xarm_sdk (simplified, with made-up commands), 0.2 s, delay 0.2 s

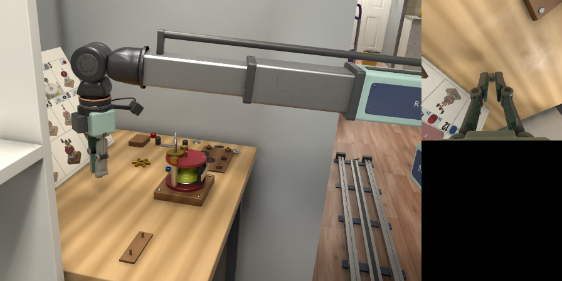R 864 50 71, 0 0 -100, -73 69 0, 12. Base. Camera 557 847 466, 8 -93 -36, -99 -10 4
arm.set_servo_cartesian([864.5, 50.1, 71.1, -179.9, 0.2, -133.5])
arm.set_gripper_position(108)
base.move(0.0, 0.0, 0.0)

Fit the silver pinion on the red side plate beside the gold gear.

arm.set_servo_cartesian([788.9, 23.2, 142.1, -180.0, 0.1, -136.6])
arm.set_gripper_position(77)
base.move(0.0, -0.2, 0.0)
